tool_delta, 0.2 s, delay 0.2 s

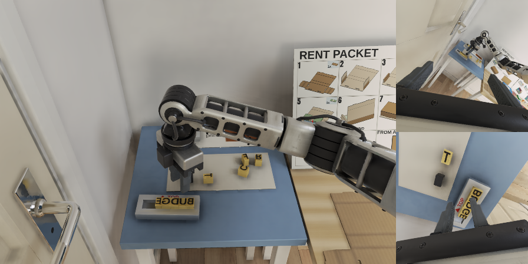R -63 575 489, -5 100 -3, 57 0 -82, 31. L -99 340 -102, -13 29 95, 90 -37 23, 110. Camera 648, -3 66 75, 100 4 0

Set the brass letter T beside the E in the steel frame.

R540498498503524441500 L500500500
